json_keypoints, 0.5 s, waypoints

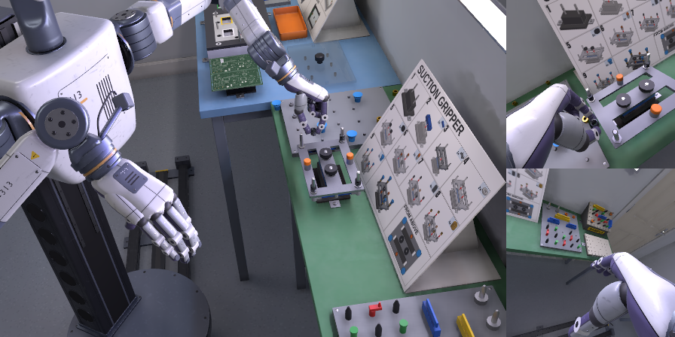R 478 -262 1129, 0 0 -100, 100 0 0, 96, tips 15 -12 123, 21 106 124, 4 106 125, -13 107 122, -28 104 102. L 478 330 912, 14 -31 -94, -92 -40 0, 3, tips 15 -33 124, 16 -58 125, 6 -45 65, -10 -41 57, -22 -41 52. Base. Camera 934 -709 1754, -40 65 -64, 89 45 -10
{"right": {"points": [477.6, -262.3, 1248.8, 419.6, -262.2, 1128.8, 535.6, -262.2, 1128.8], "thumb": [15.0, -12.0, 123.1], "index": [21.1, 105.7, 124.2], "middle": [4.0, 106.2, 125.3], "ring": [-12.5, 106.7, 121.6], "little": [-28.1, 104.4, 102.2]}, "left": {"points": [461.3, 367.5, 1025.3, 467.2, 325.8, 912.3, 488.1, 334.8, 912.4], "thumb": [15.3, -33.5, 123.6], "index": [16.3, -57.6, 125.3], "middle": [6.4, -44.8, 64.8], "ring": [-10.3, -41.2, 57.5], "little": [-21.6, -41.2, 52.0]}, "base": [0.0, 0.0, 0.000]}

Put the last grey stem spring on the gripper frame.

{"right": {"points": [477.9, -262.3, 1248.7, 419.9, -262.3, 1128.7, 535.9, -262.3, 1128.7], "index": [21.1, 105.6, 124.3], "middle": [3.9, 106.2, 125.3], "ring": [-12.6, 106.7, 121.6]}, "left": {"points": [457.7, 335.8, 1066.9, 451.9, 293.9, 954.2, 471.8, 296.0, 954.2], "thumb": [15.5, -38.4, 122.2], "index": [17.0, -52.0, 123.7], "middle": [6.4, -44.9, 64.8], "ring": [-10.5, -41.4, 57.4], "little": [-21.1, -40.4, 52.5]}}
